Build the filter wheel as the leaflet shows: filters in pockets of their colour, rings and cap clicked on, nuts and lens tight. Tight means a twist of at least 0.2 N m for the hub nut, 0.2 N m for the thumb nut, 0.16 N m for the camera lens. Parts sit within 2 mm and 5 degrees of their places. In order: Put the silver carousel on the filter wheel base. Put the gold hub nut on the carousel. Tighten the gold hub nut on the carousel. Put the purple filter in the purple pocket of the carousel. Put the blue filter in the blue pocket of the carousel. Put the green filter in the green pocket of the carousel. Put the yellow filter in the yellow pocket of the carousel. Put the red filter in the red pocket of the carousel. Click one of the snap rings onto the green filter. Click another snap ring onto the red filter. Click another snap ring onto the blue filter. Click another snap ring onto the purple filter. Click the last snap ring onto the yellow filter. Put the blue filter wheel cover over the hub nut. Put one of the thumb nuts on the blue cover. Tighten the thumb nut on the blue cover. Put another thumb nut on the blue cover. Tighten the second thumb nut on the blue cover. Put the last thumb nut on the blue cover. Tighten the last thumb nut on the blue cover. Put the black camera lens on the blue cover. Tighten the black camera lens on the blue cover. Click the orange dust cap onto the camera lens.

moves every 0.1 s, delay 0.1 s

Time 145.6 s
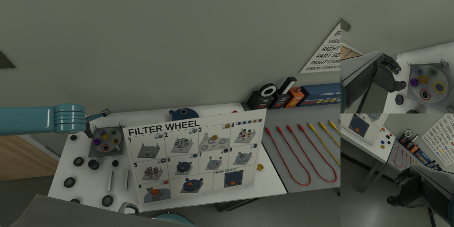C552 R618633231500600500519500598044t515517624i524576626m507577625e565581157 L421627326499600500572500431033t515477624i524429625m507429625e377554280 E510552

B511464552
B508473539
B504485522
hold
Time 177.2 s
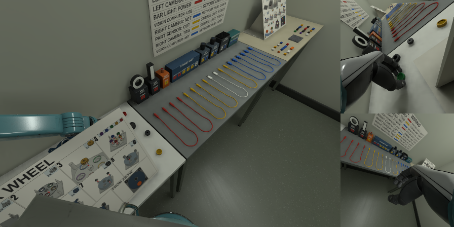C552 R627570313500600500480500598035t515522625i524571626m507572626e626566235 L440651336500600500440500420022t515473624i524436625m507438625e380560282 E510552

Lt500501500i500505500m500499500
Lt500495499i500501499m500503499
Lt501488498i499503499m500506499
Lt502483496i499505498m499508497
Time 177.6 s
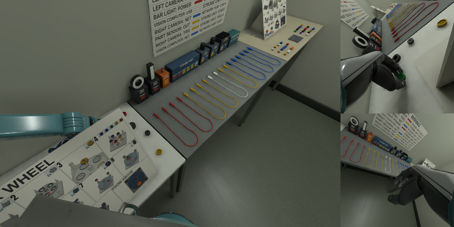C552 R627570313500600500480500598035t515522625i524571626m507572626e626566235 L440651336500600500440500420021t515474624i524439626m507438625e380560282 E510552

hold
Lt502484496i499507498m499508497
L500494500
L501486501t501485496
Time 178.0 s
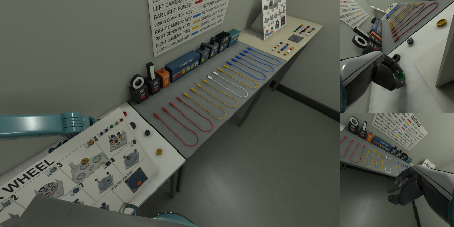C552 R627569313500600500480500598035t515522625i524571626m507572626e626566235 L440651336500600500440500420017t515471624i524439625m506440625e380559282 E510552

L506478507500503500500
L514475513500507500500
L526476522500514500500
L534479527500520500500e524483536
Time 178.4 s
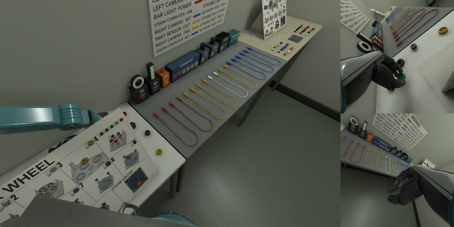C552 R627569313500600500480500598035t515522625i524571626m507572626e626566235 L443643339500600500436500423017t515471624i524438625m506440625e379555283 E510552

L532476517500525500500
L526474500500528500500
L521476487500526500500
L518481483500522499500
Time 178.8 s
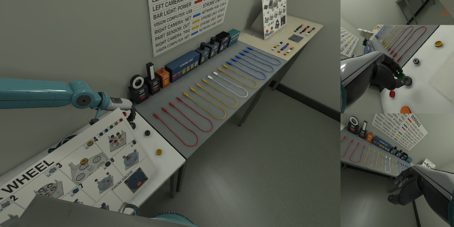C552 R627570313500600500480500598035t515522625i524571626m507572626e626566235 L456633345500600500414500450017t515471624i524438625m506440625e387547295 E510552

L514488486499515499500
L509493491499509500500
L504497495
L501499499500501500500
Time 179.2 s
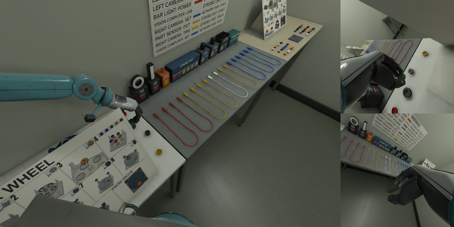C552 R627569313500600500480500598035t515522625i524571626m507572626e626566235 L462627339500600500404500471017t515471624i524438625m506440625e388546295 E510552

hold
hold
hold
hold
B499501503
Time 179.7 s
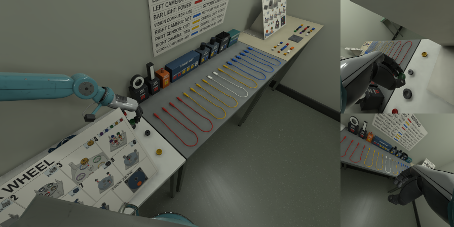C552 R627569313500600500480500598035t515522625i524571626m507572626e626566235 L462627339500600500404500472017t515471624i524438625m506440625e388546295 E510552

B499503511
B498506523
B496510536
B495512547
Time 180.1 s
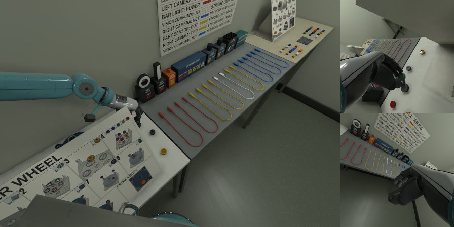C552 R627570313500600500480500598035t515522625i523571626m507572626e627566233 L462627339500600500404500472017t515471624i524438625m506440625e389546297 E510552

B494514555
B493516562
B492518568
Lt500486496i498508497 B492519573
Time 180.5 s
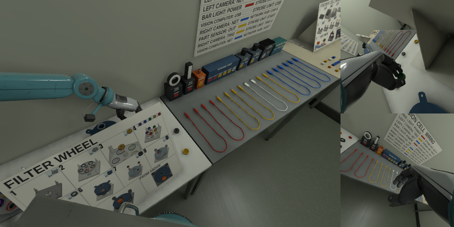C552 R627570313500600500480500598035t515522625i524571626m507572626e628566232 L462627339500600500404500472017t515471624i524438625m506440625e391546298 E510552

B492519575
L500500499 B491519574
B491519571
B492518567
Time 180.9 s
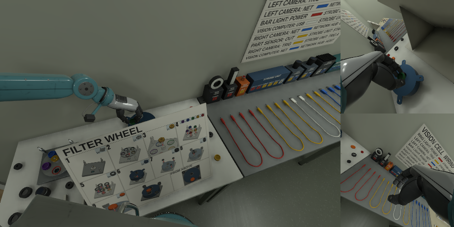C552 R627570313500600500480500598035t515522625i524571626m507572626e628566232 L462627339500600500404500472017t515471624i524439625m506440625e391546298 E510552

B494516561
B495513552
B495511542
B496508532
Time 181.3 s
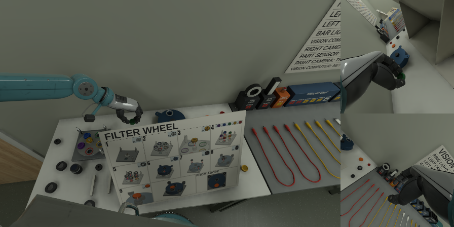C552 R627569313500600500480500598035t515522625i524571626m507572626e628566233 L462627339500600500404500472017t515471624i524439625m506440625e390546297 E510552

B498505521
B500502509
hold
hold
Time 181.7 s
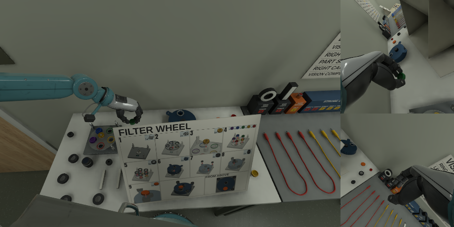C552 R627569313500600500480500598035t515522625i524571626m507572626e627566235 L462627339500600500404500472017t515471624i524439625m506440625e388546295 E510552

hold
hold
hold
hold
hold
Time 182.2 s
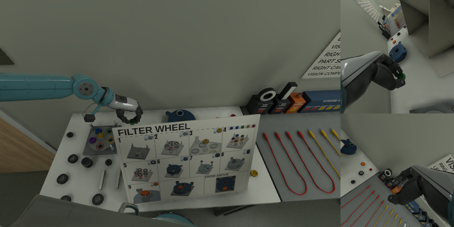C552 R627569313500600500480500598035t515522625i524571626m507572626e626566235 L462627339500600500404500472017t515471624i524439625m506440625e388546295 E510552

R494509497500501500500 L489503500500506500500
R486520494500503500500 L478505501500514500500
R478532491500505500500 L466508501500521500500
R474539489500506500500 L457510501500527500500
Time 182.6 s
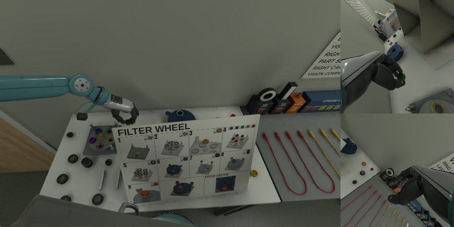C552 R623575311500600500483500598035t515522625i524571626m507572626e626569233 L456628339500600500401500485017t515471624i524439625m506440625e386548294 E510552

R471544488500506500500 L453511501500530500500
R470545487500506500500 L454512502500530500500
R470546487500507500500e480531477 L464518501500524500500
R470546487500507500500e477530478 L476524501500516500500e512510509
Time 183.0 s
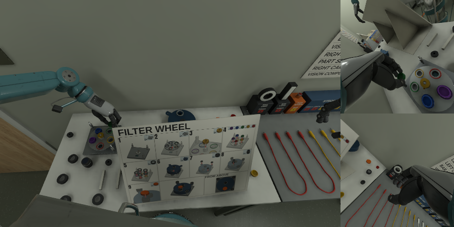C552 R610594306500600500492500600035t515522625i524571626m507572626e621581222 L437633340501600500404501527017t515471624i524439625m506440625e386553293 E510552

R470546487499506500500e476527477 L488523500500508501500
R470545487499506500500 L496516501
R469545487500506500500 L499509500
R469546487500507500500
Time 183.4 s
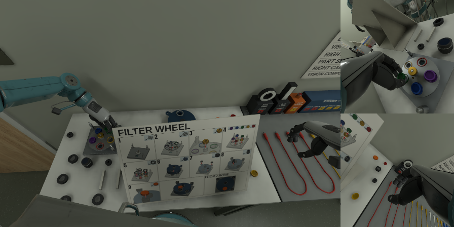C552 R597614300500600500502500600035t515522625i524571626m507572626e610593212 L432642340501600500407501537017t515471624i524439625m506440625e391557295 E510552

R470546487500507500500
R471545487500506500500
R474539489500505500500
R480533492500504500500
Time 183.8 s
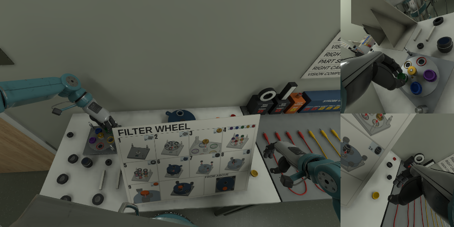C552 R585633295500600500511500599035t515522625i524571626m507572626e597601203 L432642340500600500407500537017t515471624i524439625m506440625e391558296 E510552

R489524495
R496515498
R500508500
hold
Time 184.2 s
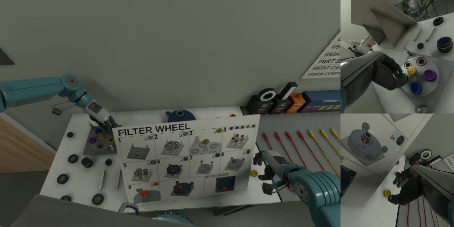C552 R580642293500600500514500599035t515522625i524571626m507572626e590604199 L432642340500600500407500537017t515471624i524439625m506440625e391558296 E510552

hold
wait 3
L501502500
L502504500
L502504500
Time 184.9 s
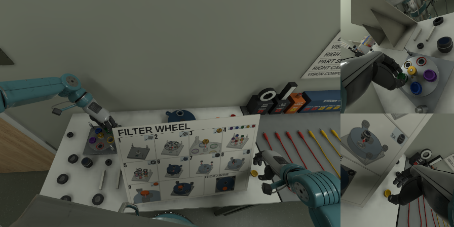C552 R581642294500600500514500599035t515522625i524571626m507572626e590604199 L432642340500600500407500537017t515471624i524439625m506440625e391558296 E510552

L501504500
L500505500
L500505500
L500504500
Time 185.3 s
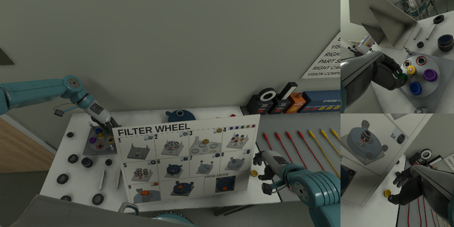C552 R581642294500600500514500599035t515522625i524571626m507572626e590604199 L433644340500600500407500537017t515471624i524439625m506440625e392559296 E510552

L500503500t499485496
hold
hold
L500500500
